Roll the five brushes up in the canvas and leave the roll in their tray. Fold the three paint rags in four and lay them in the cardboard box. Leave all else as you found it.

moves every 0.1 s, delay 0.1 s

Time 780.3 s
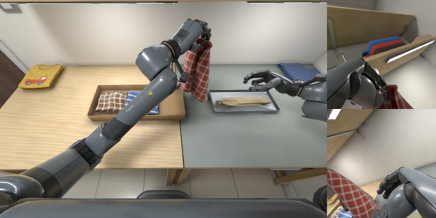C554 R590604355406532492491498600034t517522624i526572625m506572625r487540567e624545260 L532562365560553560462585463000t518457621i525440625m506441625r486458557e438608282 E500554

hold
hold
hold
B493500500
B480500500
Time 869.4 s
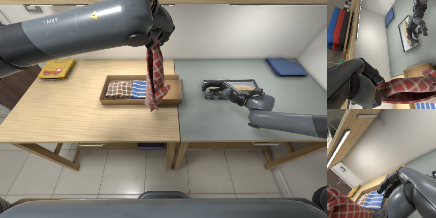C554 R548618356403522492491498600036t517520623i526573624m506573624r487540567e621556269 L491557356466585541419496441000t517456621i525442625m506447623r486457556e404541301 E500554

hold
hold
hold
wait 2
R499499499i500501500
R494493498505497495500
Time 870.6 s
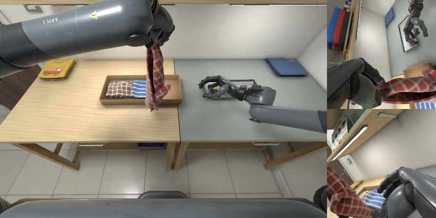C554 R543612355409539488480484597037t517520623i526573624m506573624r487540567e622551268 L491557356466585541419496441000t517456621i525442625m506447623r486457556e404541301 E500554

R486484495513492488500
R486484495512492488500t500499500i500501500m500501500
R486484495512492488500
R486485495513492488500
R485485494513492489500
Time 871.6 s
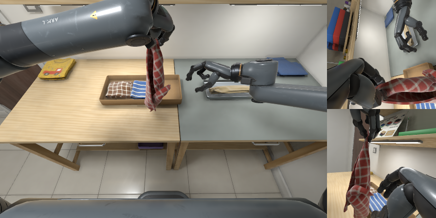C554 R529597350439579495442460571039t517519623i526574624m506575624r487540567e621539268 L491557356466585541419496441000t517456621i525442625m506447623r486457556e404541301 E500554

R484492498512492492500
R480500500512491496500
R479504502511491497500
R480504502511491497500
R480504502512491498500
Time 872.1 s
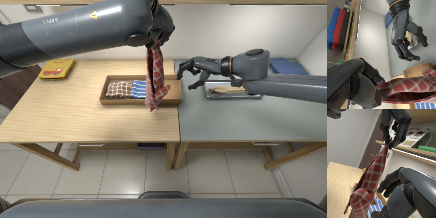C554 R520594350450586505427455552040t517519623i526574624m506575624r487540567e619538273 L491557356466585541419496441000t517456621i525442625m506447623r486457556e404541301 E500554

R480504501512490498500
R481504502512491498500
R482504503511492498500
R488508501507495498500
R496510500
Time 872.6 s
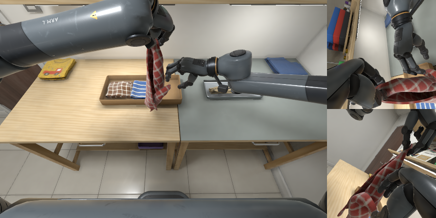C554 R510596352452586515418450528040t517519623i526574624m506575624r487540567e615544281 L491557356466585541419496441000t517456621i525442625m506447623r486457556e404541301 E500554

R500512500
R501513500
R500514500
R499514500
R499513500
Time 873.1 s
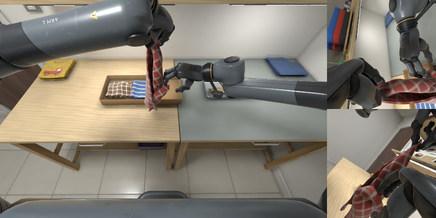C554 R509602352453586517417450525040t517519623i526574624m506575624r487540567e614549282 L491557356466585541419496441000t517456621i525442625m506447623r486457556e404541301 E500554

R500512500
R500507499
hold
R500500500
hold
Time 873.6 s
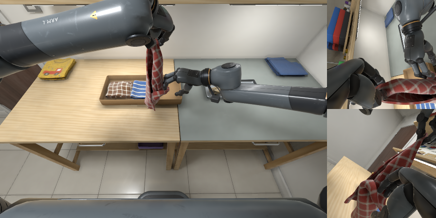C554 R509607352453586517417450526040t517519623i526575624m506575624r487540567e614552282 L491557356466585541419496441000t517456621i525442625m506447623r486457556e404541301 E500554

hold
hold
hold
hold
hold
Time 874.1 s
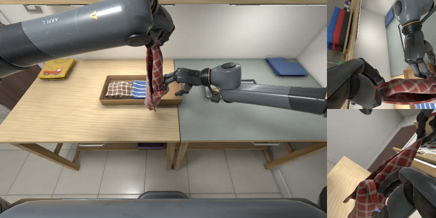C554 R509607352453586517417450526040t517519623i526575624m506575624r487540567e614552282 L491557356466585541419496441000t517456621i525442625m506447623r486457556e404541301 E500554

hold
hold
hold
hold
hold
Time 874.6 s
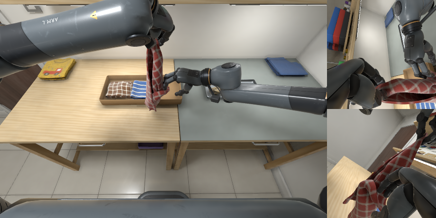C554 R509607352453586517417450526040t517519623i526575624m506575624r487540567e614552282 L491557356466585541419496441000t517456621i525442625m506447623r486457556e404541301 E500554

hold
hold
hold
hold
hold
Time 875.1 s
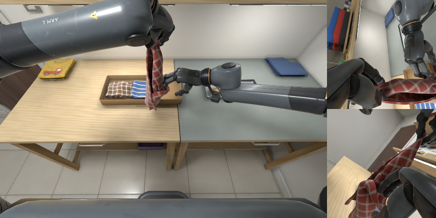C554 R509607353453586517417450526040t517519623i526575624m506575624r487540567e614552282 L491557356466585541419496441000t517456621i525442625m506447623r486457556e404541301 E500554

hold
hold
hold
hold
hold
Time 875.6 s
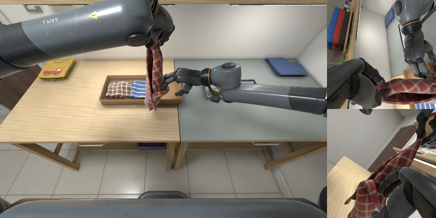C554 R509607353453586517417450526040t517519623i526575624m506575624r487540567e614552282 L491557356466585541419496441000t517456621i525442625m506447623r486457556e404541301 E500554

hold
hold
hold
hold
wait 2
R500506498500499501500
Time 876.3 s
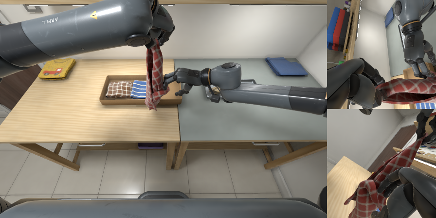C554 R509607352453586517417450526040t517519623i526575624m506575624r487540567e614552282 L491557356466585541419496441000t517456621i525442625m506447623r486457556e404541301 E500554

R501512496
R502515496500500501500
R502515496501501502500
R501516496501500502500
R501515496501500502500
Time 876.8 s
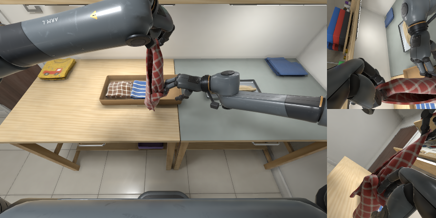C554 R509614351450585517419447525040t517519623i526575624m506575624r487540567e614558280 L491557356466585540419496441000t517456621i525442625m506447623r486457556e404541301 E500554

R504515495501501503500
R506515493501503504500
R507515492502503504500
R507514492502503504500
R506514493501503504500
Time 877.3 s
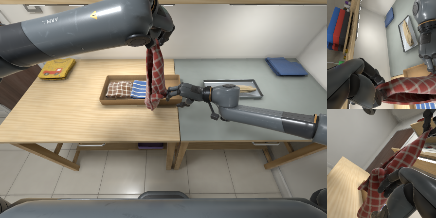C554 R512622348446582521423442526040t517519623i526575624m506575624r487540567e616568274 L491557356466585540419496441000t517456621i525442625m506447623r486457556e404541301 E500554

R507514492501504504500
R510512492502504503500
R513508493501504502500
R514506493501504502500
R515506492501505502500
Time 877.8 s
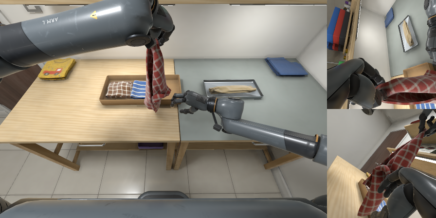C554 R517627344443578526428437530040t517519623i526575624m506575624r487540567e618576264 L491557356466585540419496441000t517456621i525442625m506447623r486457556e404541301 E500554

R514507492501505501500
R512506493500504501500
R507503496500503501500
R503501499
hold
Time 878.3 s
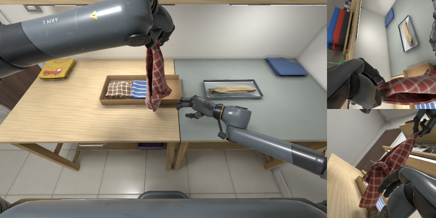C554 R523630341443576531432435535040t517519623i526575624m506575624r487540567e619580254 L491557356466585541419496441000t517456621i525442625m506447623r486457556e404541301 E500554

hold
hold
hold
hold
hold
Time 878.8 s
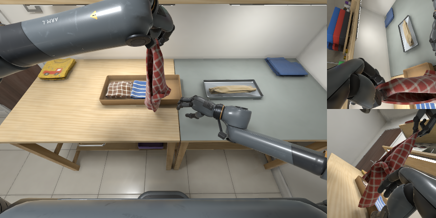C554 R523630341443576531432435535040t517519623i526575624m506575624r487540567e619580254 L491557356466585541419496441000t517456621i525442625m506447623r486457556e404541301 E500554

hold
hold
hold
hold
hold
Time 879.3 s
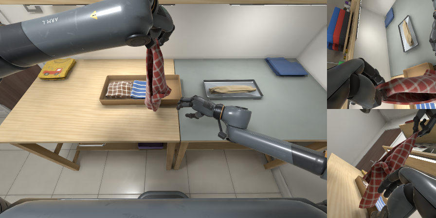C554 R523630341443576531432435535040t517519623i526575624m506575624r487540567e619580254 L491557356466585541419496441000t517456621i525442625m506447623r486457556e404541301 E500554

hold
hold
hold
hold
hold
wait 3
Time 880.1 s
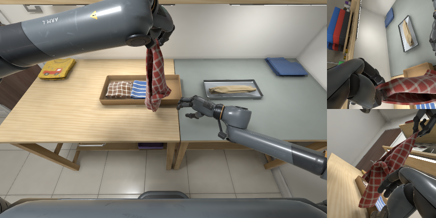C554 R523630341443576531432435535040t517519623i526575624m506575624r487540567e619580254 L491557356466585541419496441000t517456621i525442625m506447623r486457556e404541301 E500554

hold
hold
hold
hold
R504499504493500503500 L500500499500506500500
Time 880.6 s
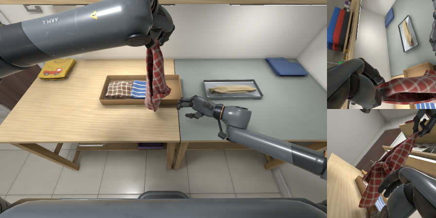C554 R523630341443576531432435535040t517519623i526575624m506575624r487540567e619580254 L491557356466585541419496441000t517456621i525442625m506447623r486457556e404541301 E500554

R509497507486501505500i500501500 L499499499500511500500
R512496509484501506500i500500501m500499500 L498499499500513500500
R512496509484501507500e502479518 L498500499499514500500
R512496509484501507500e501480517 L499499499499514500500
R512496509484501506500e500484514 L499499499500514500500
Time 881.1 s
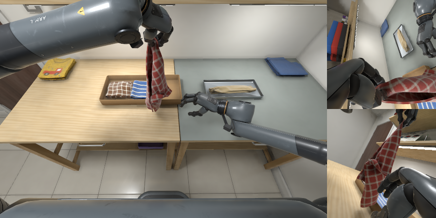C554 R527629344437576515438439549040t517519623i526575625m506575624r487540567e621572260 L491557356474585546410496457000t517456621i525442625m506447623r486457556e401542298 E500554

R512496509483501506500t500501500 L499499499500514500500
R512496509483501506500 L499499499499514500500
R512496509484501506500 L499499500499513500500
R511497509484501506500t500500501i500499499m500501500 L500500500499514500500
R511497508484501506500m500499500 L499499499499514500500
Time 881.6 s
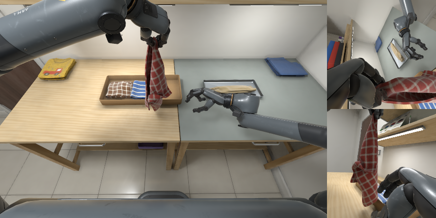C554 R533627348428569494446450568039t517519623i526575625m506574624r487540567e620565267 L491557356486585550402495481000t517455621i525441625m506447623r486457556e397544296 E500554

R511497508484501506500 L499500499499513500500
R511496508483501507500 L498499500500513499500
R510496508483501507500t500501499i500501500m500501500 L498499500500514499500
R510497507484501506500i500500501m500500501 L498499500499514500500
R511498507484501506500t500501500 L499500500499514500500
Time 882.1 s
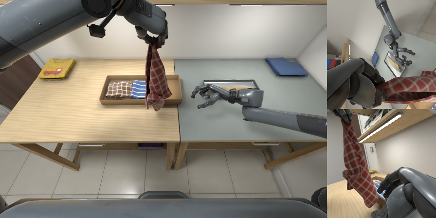C554 R539625351420555476452467582038t517519624i526574624m506574624r487540567e618563273 L491556356500586552400496507000t518455621i525441625m506447623r486457556e395545294 E500554

R511498508484501506500m500499500 L499500500499514500500
R510498509484501506500 L499499500499514500500
R510497509484501506500 L499499500499513500500
R511498508483502506500 L499499500500513500500
R510497507484502506500 L499499500500514500500
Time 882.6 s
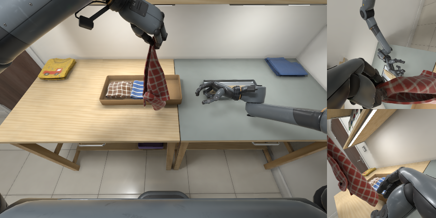C554 R544623354414536463457488589037t517520624i526574625m506573624r487540567e615563278 L491556356513586549406496532000t518455621i525441625m506447623r486457556e396547295 E500554

R510497505485501506500 L499500500499513500500
R505498503490500504500 L499503499499508501500
R499500502 L500508499
R496500500 L501510499
R496500499 L500510499
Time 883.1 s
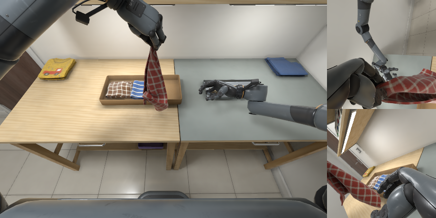C554 R547622356411521458458504591036t517520624i526574625m506573624r487540567e612564281 L491558356521587545413496548000t518455621i525441625m506447623r486457556e398549297 E500554

R496499499 L500509500
R496500499 L500509501e496500497
L500506500e496500497
hold
Lt504473485
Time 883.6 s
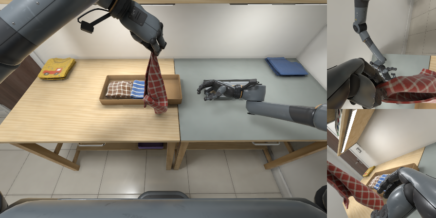C554 R545621356411521458458504591036t517520624i526574625m506573624r487540567e613564281 L491562356521587545413496548000t518455621i525441625m506447623r486457556e397550296 E500554

L500500500
hold
hold
hold
hold
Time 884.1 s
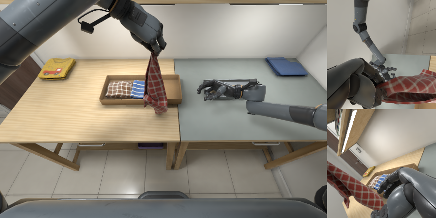C554 R545621356411521459458504591036t517520624i526574625m506573624r487540567e613564281 L491562356521587545413496548000t518455621i525441625m506447623r486457556e398550296 E500554

hold
hold
hold
hold
hold
hold
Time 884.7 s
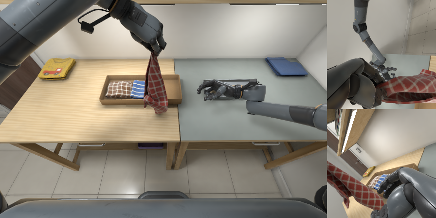C554 R545621356411521459458504591036t517520624i526574625m506573624r487540567e613564281 L491562356521587545413496548000t518455621i525441625m506447623r486457556e398550296 E500554

hold
hold
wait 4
R499500499500501500500
R493499497497503500500
R486498494493506500500
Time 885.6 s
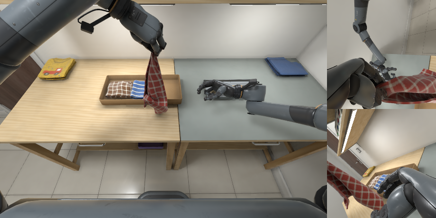C554 R545621356411521459459504591036t517520624i526574625m506573624r487540567e613564281 L491562356521587545413496548000t518455621i525441625m506447623r486457556e398550296 E500554

R482498493492507501500
R481497492492508501500m500501500
R482498492492508500500
R482498492492508500500t500499500
R481498493492507500500
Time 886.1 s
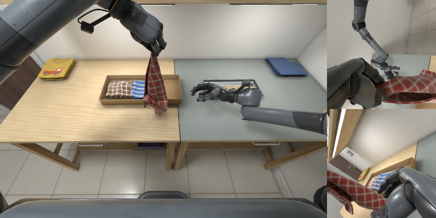C554 R536620353406515468471517594037t517520624i526574625m506574624r487540567e616561276 L491562356521587545413496548000t518455621i525441625m506447623r486457556e398550296 E500554

R482499493492507500500i500501500
R481498493492507500500
R481498492492508500500
R481498493492508500500
R482499493492508500500t500499500m500501500
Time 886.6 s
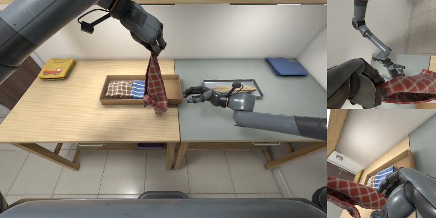C554 R526619349403511479484531594038t517519624i526574625m506574624r487540567e619561272 L491562356521587545413496548000t518455621i525441625m506447623r486457556e398550296 E500554

R482499493492507501500
R481499492492507501500
R480498492492507500500
R482498493492507500500
R489498496496505500500
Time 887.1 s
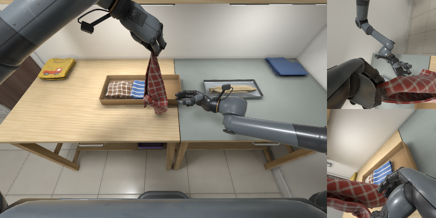C554 R516618346401508491496545589039t517519624i526574625m506575624r487540567e620568267 L491562356521587545413496548000t518455621i525441625m506447623r486457556e398550296 E500554

hold
R500500500500500500500
hold
hold
hold
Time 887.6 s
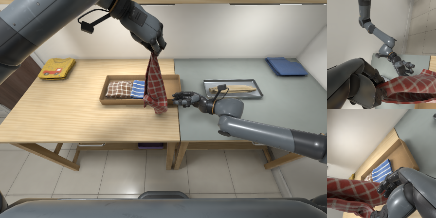C554 R513618345400508495499548588040t517519624i526574625m506575624r487540567e619573264 L491562356521587545413496548000t518455621i525441625m506447623r486457556e398550296 E500554

R496500499
R492501498
R489501497
R488501497
R488500498
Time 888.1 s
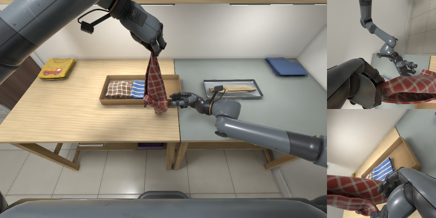C554 R509618344400508495499548588040t517519624i526574625m506575624r487540567e618576263 L491562356520587545413496548000t518455621i525441625m506447623r486457556e398550296 E500554

R489500498
R489500498
R489501498
R488501499
R489501499
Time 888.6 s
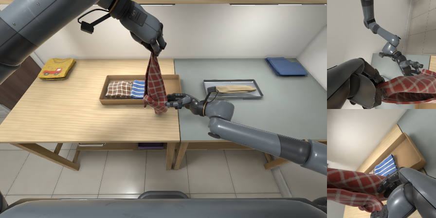C554 R503619343400508495499548588040t517519624i526574625m506575624r487540567e615583263 L491562356520587545413496548000t518455621i525441625m506447623r486457556e398550296 E500554

hold
R498500500
hold
Rt500505500i500496500m500495500
hold
Rt500505499i500496499m500498499
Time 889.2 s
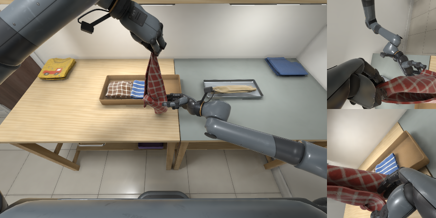C554 R501619343400508495499548588035t517521624i526572625m506573625r487540567e613586263 L491562356521587545413496548000t518455621i525441625m506447623r486457556e398550296 E500554

Rt501514497i499492498m500495498r500500498
Rt500504500i499495500m500496500r500501500
Rt500501501m500497501r500500501
Rt500498501m500497501r500500501
Rt500505499i500497499m500498500
Rt501515496i499491498m500493498r500500497
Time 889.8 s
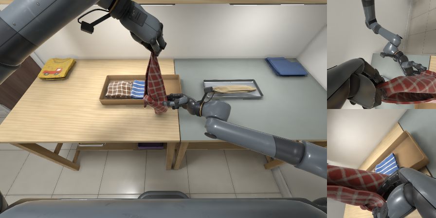C554 R501619343400508495499548588022t517528624i525566625m506567624r487540567e613586263 L491562356521587545413496548000t518455621i525441625m506447623r486457556e398550296 E500554

Rt500503500i500495500m500496500r500500499
Rt500499502m500497501r500500501
Rt500499501i500499500m500499500r500500501
Rt502517494i499491497m500492497r500500498
Rt500499500i500501500m500499500r500500501
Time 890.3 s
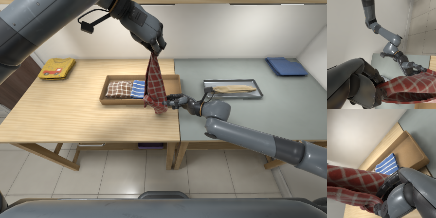C554 R501619343400508495499548588010t517534623i525560624m506561624r487540566e613586263 L491562356521587545413496548000t518455621i525441625m506447623r486457556e398550296 E500554

Rt499499501i500499501m500498501r500500501
Rt499494502i500503501m500498502
Rm500496501
Rm500495500
Rm500494500
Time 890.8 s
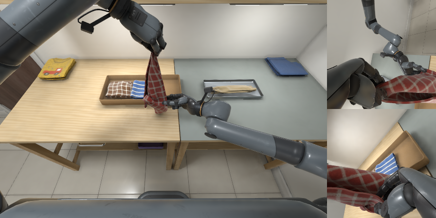C554 R501619343400508495499548588007t517534623i525559625m506556625r487540567e613586263 L491562356521587545413496548000t518455621i525441625m506447623r486457556e398550296 E500554

Rm500494500
Rm500494500
Rt501506499i500498500m500498499
Rt502521493i499490497m500493495r500500498
Rt504533486i499484494m500487491r500500497
